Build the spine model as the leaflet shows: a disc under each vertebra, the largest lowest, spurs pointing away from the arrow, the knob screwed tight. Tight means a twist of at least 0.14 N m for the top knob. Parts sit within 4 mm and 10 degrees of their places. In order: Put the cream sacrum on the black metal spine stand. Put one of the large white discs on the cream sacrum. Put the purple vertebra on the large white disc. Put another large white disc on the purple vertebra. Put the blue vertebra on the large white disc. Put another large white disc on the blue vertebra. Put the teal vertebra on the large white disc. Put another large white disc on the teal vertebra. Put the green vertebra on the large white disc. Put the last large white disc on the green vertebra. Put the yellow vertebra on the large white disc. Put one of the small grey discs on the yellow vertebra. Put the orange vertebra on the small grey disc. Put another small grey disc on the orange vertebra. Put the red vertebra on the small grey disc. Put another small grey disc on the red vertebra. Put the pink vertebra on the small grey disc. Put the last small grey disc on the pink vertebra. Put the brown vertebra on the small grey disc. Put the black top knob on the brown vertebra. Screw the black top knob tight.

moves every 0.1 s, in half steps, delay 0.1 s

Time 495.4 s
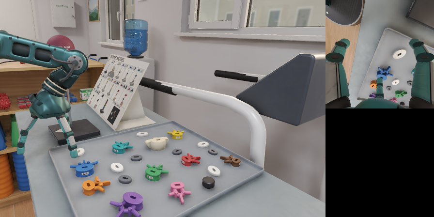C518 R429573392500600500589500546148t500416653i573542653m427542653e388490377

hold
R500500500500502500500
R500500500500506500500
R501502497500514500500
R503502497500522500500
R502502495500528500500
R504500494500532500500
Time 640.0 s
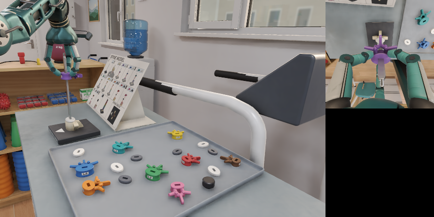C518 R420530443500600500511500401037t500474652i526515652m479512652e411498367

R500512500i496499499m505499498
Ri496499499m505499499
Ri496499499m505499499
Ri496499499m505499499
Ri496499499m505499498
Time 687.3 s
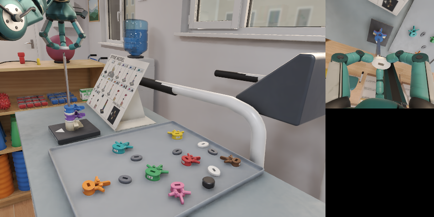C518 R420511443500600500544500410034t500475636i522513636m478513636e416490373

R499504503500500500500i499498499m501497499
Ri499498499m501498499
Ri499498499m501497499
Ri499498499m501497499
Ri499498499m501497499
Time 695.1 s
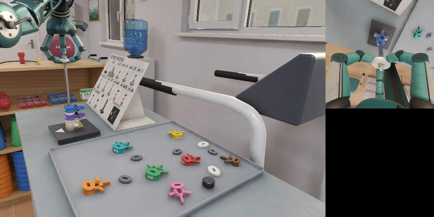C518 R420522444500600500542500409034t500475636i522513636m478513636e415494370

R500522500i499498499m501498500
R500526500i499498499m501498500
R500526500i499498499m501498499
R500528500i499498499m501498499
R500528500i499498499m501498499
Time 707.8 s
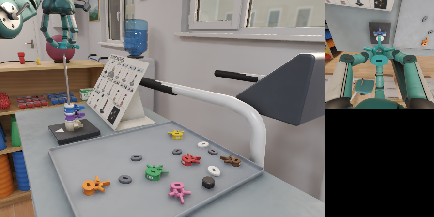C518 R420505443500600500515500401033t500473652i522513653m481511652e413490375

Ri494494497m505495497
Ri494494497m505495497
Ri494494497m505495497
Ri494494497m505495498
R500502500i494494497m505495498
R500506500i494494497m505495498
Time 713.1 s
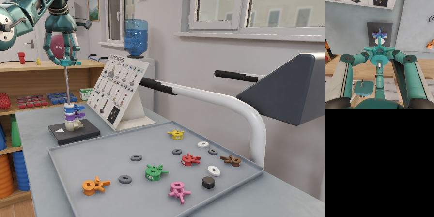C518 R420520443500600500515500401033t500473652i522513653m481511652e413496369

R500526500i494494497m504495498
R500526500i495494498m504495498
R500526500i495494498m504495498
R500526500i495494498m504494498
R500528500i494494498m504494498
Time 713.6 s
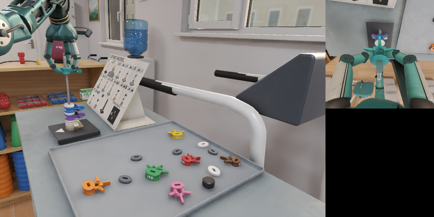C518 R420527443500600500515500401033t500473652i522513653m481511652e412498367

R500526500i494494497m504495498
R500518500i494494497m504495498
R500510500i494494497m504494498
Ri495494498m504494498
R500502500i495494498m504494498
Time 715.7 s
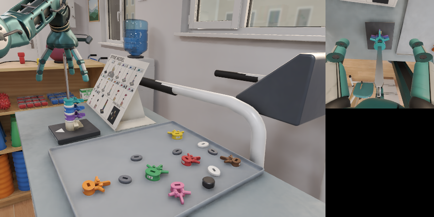C518 R420532442500600500515500401148t500414652i573542653m427542653e412500365

R550488479
R554488478t500501500
R531492486
R509498496
hold
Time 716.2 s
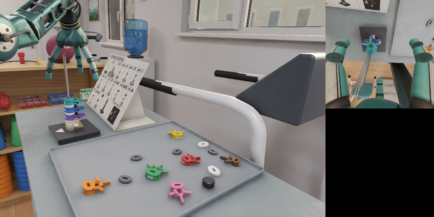C518 R430530438500600501515501401148t500416653i573542653m427542653e417500363

R498500501
R517498494t500505500i496498499m504498500
R555496477500502500500t500511500i491495499m509495500
R586492463500504500500t500512500i491495500m510494500
R595486457500504500500t500510500i491495500m509495500
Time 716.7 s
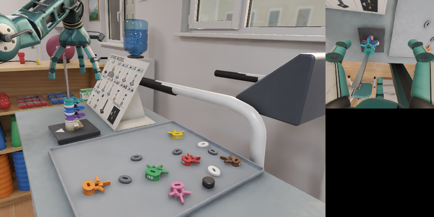C518 R432530438500600500515500401146t500419653i570541653m429541653e419500362

R594478460500506500500t500506500i490494500m509495500
R590470461500510500500t500505500i491495500m509495500
R586466461500510500500t500505500i491495500m509495500
R587464458499510498500t500506500i490494500m509495500
R589464458499512498500t500507500i490494500m509495500
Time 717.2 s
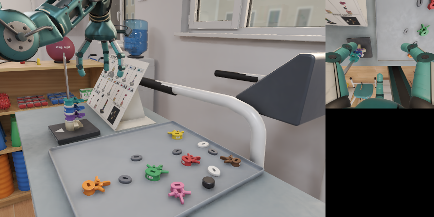C518 R459523426500600501508501400112t500434653i555532653m446531653e431499359

R588464456498512501500t500508500i490494500m509495500
R587462458498510501500t500508500i490494500m510494500
R589462460500510500500t500508499i490494495m510494497
R587464458500510500500t500508500i490494491m510494493
R587466458500510500500t500508500i490494486m510494488
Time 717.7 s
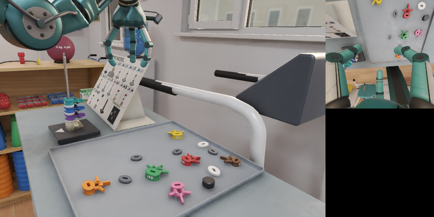C518 R482514415500600501498501400082t500445653i539523652m459523652e445493356

R587466458499510498500t500511497i490494488m511494487
R589464460499512498500t500512492i497498494m504497493
R588464460500512500500t500512489i497498497m503498495
R589464460500510500500t500512487m502499498
R589464460499510498500t500508495i498499498m502499498
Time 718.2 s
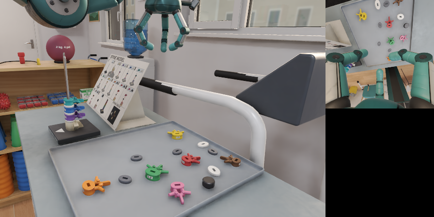C518 R506504404500600501488500401052t500462645i528516638m472516639e459482353

R589464460499510498500t500500502i495497497m504497497
R587468458500510500500t500496503i499500500m501500500
R588472456500510500500t500501496
R585478459501510497500t500502496i501501501m500500501
R578486464501510497500t500503497i497499499m503498499
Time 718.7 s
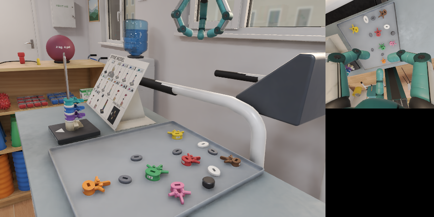C518 R529496393499600500479500402044t500466641i525514636m475515636e473465347

R564494471t500502498i501500500m499500500
R544498481499504498500t500501498i498499499m502499499
R524498491t500501499i502501501m498501501
R509500496m499501500
R502500499
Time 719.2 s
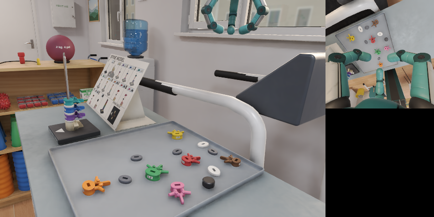C518 R544494386500600500474500404041t500470636i524514636m476514636e479449343

hold
hold
hold
hold
R500506500e500506500
R500514500e500514500
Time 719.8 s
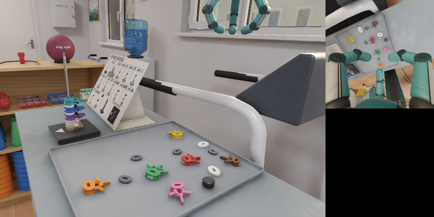C518 R544494386501600500474500404043t500470637i526515637m474515636e479450343

R500522500e500522500
R500528500e500528500
R500536500e500536500
R500542500e500542500
R500548500e500548500
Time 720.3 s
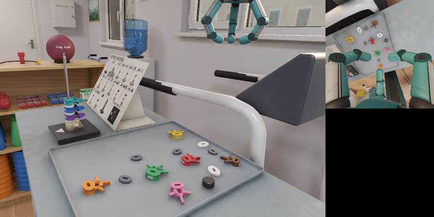C518 R544500386501600500474500404043t500470637i526515637m474515636e479456343

R500554500e500550500
R498552501e500550500
R498544501e500544500
R500540500e500540500
R500538500e500538500
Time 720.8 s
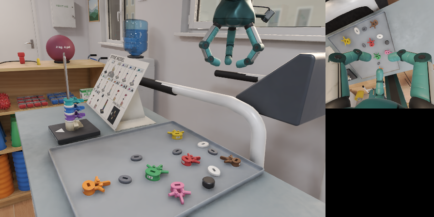C518 R544514386500600500474500404043t500470637i526515637m474515636e479469343

R500536500e500538500
R500538500e500540500
R500540500e500540500
R500540500e500540500
R500542500e500542500
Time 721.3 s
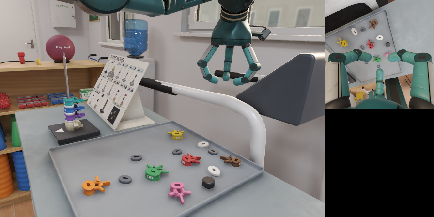C518 R544524386501600500474500404043t500470637i526515637m474515636e479479343

R500542500e500542500
R500540500e500542500
R500542500e500542500
R500542500e500542500
R500542500e500542500
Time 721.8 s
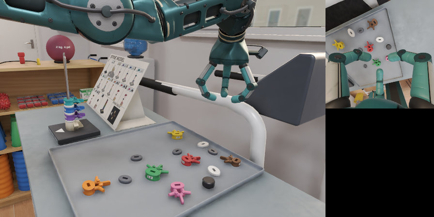C518 R544535386501600500474500404043t500470637i526515637m474515636e479490343

R500544500e500544500
R500542500e500544500
R500544500e500544500
R500544500e500544500
R500546500e500544500
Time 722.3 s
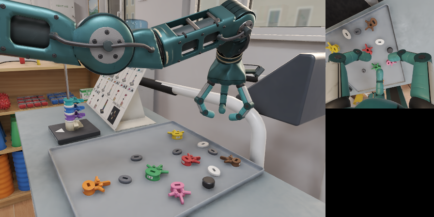C518 R544547386501600500474500404043t500470637i526515637m474515636e479502343

R500544500e500544500
R500542500e500544500
R500544500e500546500
R500546500e500548500
R500548500e500548500
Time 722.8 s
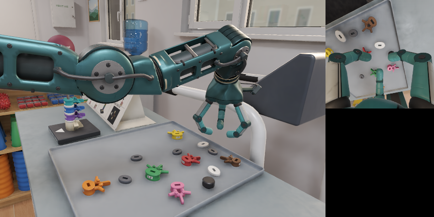C518 R544559386501600500474500404043t500470637i526515637m474515636e479513343

R500546500e500548500
R500546500e500546500
R500546500e500546500
R500544500e500546500
R500538500e500544500
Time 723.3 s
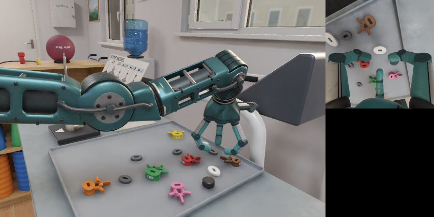C518 R544571386501600500474500404043t500470637i526515637m474515636e479526343

R500528500e500536500
R500522500e500524500
R500514500
hold
hold
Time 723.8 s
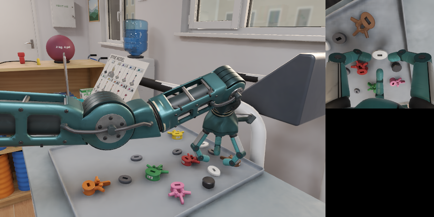C518 R544578386501600500474500404043t500470637i526515637m474515636e480533343

hold
hold
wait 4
R500504500
R500508500
R498514501501498502500
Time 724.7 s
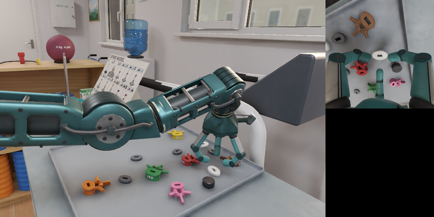C518 R544579386501600500474500404043t500470637i526515637m474515636e479534343

R498520501501496502500
R500522500
R501524497
R501524497
R500522500
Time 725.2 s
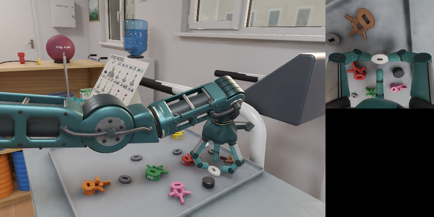C518 R544584385500600500475500403043t500470637i526515637m474515636e479535343

R501516502
R501512502
hold
hold
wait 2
R500502500
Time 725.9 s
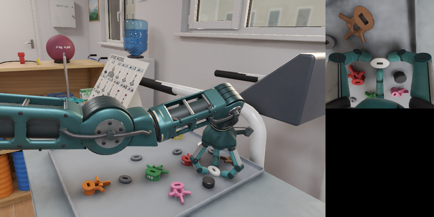C518 R544587386500600500475500403043t500470637i526515637m474515636e479536343

hold
R499504498
hold
R500504500
hold
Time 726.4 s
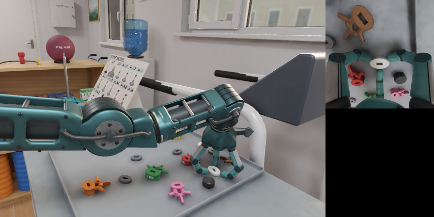C518 R544588385500600500475500403043t500470637i525515636m474515636e479536343

hold
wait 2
R498504501t500506500i496498500m504498500
hold
Ri496498500m504498500
Rt500500501i496498500m504498500
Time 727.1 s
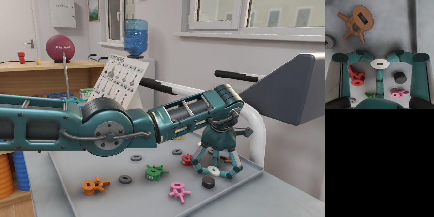C518 R544588386500600500475500403035t500475637i523513636m477513636e479536343

Rt500499499i498499499m502499499
Rt500500498i497498498m503498498
Ri498499498m502499498
Rt500501499i498499499m502499499
Rt500501500
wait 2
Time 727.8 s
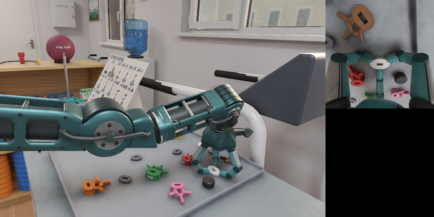C518 R544588386500600500475500403034t500474635i522513635m478513636e479536343

hold
R500500500
R500494500
R500486500e500486500
R502474499m502498499e500474500
R500466500m502498499e500466500
